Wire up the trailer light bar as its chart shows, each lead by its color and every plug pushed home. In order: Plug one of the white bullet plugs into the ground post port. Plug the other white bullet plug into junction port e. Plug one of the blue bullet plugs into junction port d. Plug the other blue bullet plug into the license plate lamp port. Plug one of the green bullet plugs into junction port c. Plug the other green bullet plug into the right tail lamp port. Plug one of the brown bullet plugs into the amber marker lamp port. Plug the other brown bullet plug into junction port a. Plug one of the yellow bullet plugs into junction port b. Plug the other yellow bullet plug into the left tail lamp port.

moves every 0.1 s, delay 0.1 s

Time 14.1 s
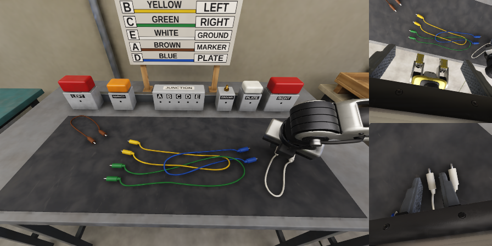C543 R571591323530587540580500440029e616519273 L472491329500600500600500500110e435470277 E500543

R500503500
hold
R500501500
R500501500
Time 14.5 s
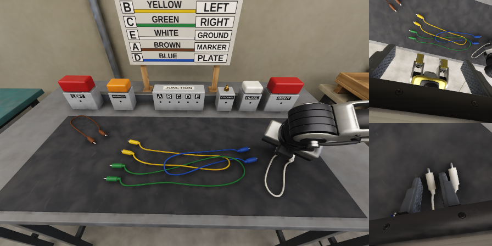C543 R571592323530587540580500440029e616519274 L472491329500600500600500500110e435470277 E500543

hold
R500501499
R500501499
R500502500e502506499
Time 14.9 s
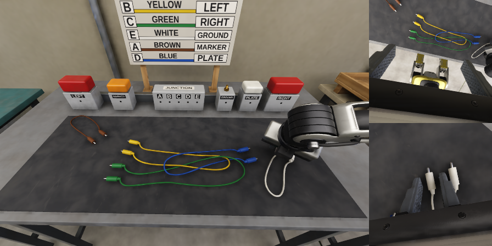C543 R571592323530587540580500440029e616519274 L472491329500600500600500500110e435470277 E500543

Re502508499
hold
R500501500
hold
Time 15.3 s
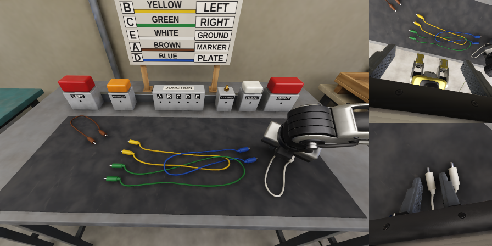C543 R571593323530587540580500440029e617522274 L472491329500600500600500500110e435470277 E500543

R500502500
hold
hold
R500501500
hold
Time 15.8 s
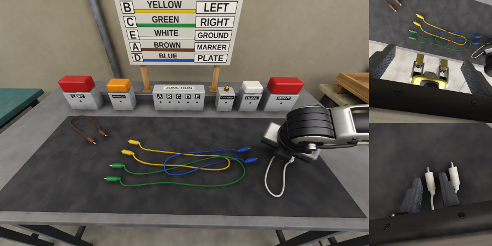C543 R571594323530587540580500440029e617522274 L472491329500600500600500500110e435470277 E500543

R500501500
R500501500
hold
R500502500
hold
R500500500
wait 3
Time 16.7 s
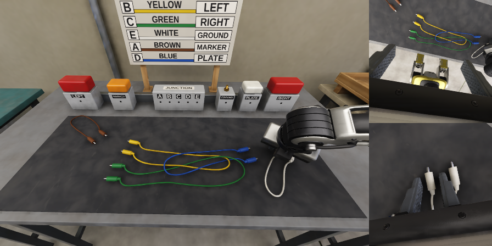C543 R571594323530587540580500440029e617522274 L472491329500600500600500500110e435470277 E500543

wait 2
R500500500500500500471
hold
R500499500
hold
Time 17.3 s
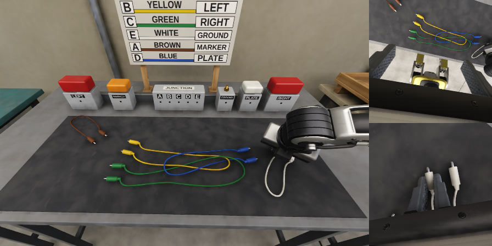C543 R571594323530587540580500440012e617522274 L472491329500600500600500500110e435470277 E500543

hold
hold
hold
hold
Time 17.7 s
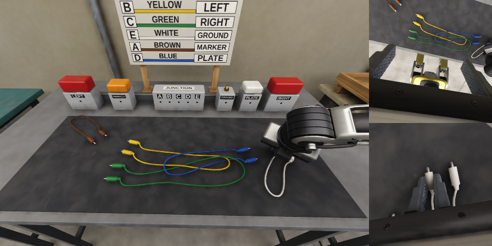C543 R571593323530587540580500440012e617522274 L472491329500600500600500500110e435470277 E500543

hold
hold
R499497501
R499494502501500501500
R499490504501499501500
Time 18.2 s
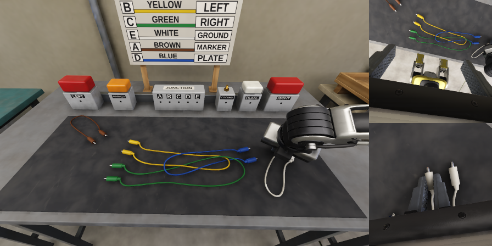C543 R571593323530587540580500440012e617522274 L472491329500600500600500500110e435470277 E500543

R498487505500497500500
R496487510500495500500
R493488515500493500500
R488492517500491500500
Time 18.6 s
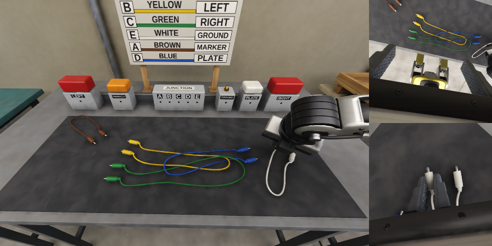C543 R569587327527586542583501444012e616520274 L472491329500600500600500500110e435470277 E500543

R484496518500490500500
R482498517500489500500
R481498516500489500500
R482498516501489500500e490493511
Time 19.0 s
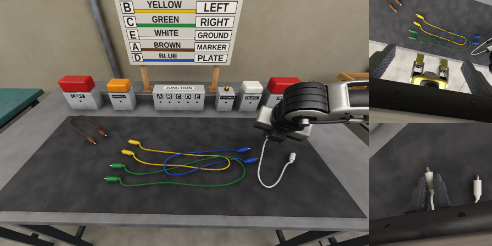C543 R562585334521587546591501458012e612518279 L472491329500600500600500500110e435470277 E500543

R482498516501490500500e490494511
R482498516500490500500
R482499516500490500500
R482499516500490500500
